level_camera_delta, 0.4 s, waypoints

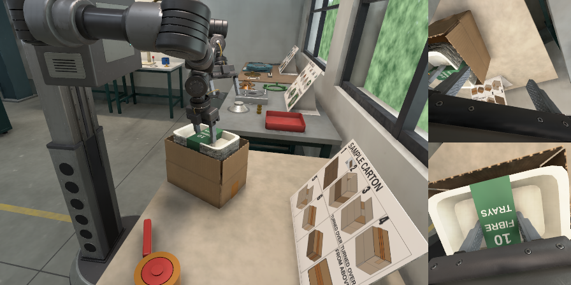R -24 381 803, 12 98 17, 79 0 -61, 60. L 56 287 1043, 22 88 -42, 89 0 46, 109. Base. Camera 589, 1 45 89, 100 -2 0

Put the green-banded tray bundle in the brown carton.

R498587500500500500496 L500500500 B500500500
